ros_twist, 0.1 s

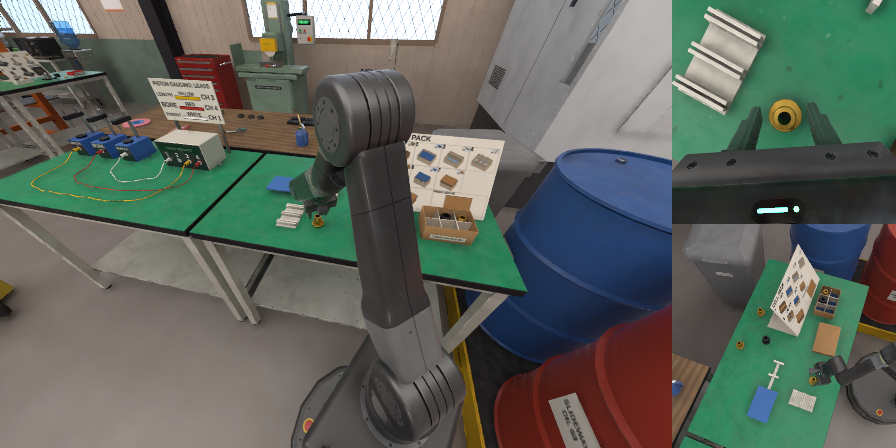R 373 497 52, 22 35 -91, 85 -53 0, 53. Base. Camera -103 52 602, 59 44 -68, 60 -80 0

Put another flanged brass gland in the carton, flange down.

twist: {linear: {x: 0.001, y: -0.005, z: -0.002}, angular: {x: 0.04, y: -0.06, z: 0.00}}
gripper: {position: 0.013}
cmd_vel: {linear: {x: 0.000, y: 0.000}, angular: {z: 0.00}}
